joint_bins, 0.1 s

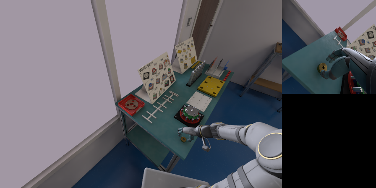R joints 57 20 36 131 44 37 -121, 378 -17 833, 0 0 -100, 48 88 0, 35, tips 13 18 104, 19 66 105, 5 67 105. Torso joints 503. Base. Camera 21 175 1481, 72 15 -68, 20 -98 0

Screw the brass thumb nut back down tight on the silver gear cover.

128 131 127 128 128 126 126 115 127 112 130 129 136 129 128 135 129 128 128 128 128
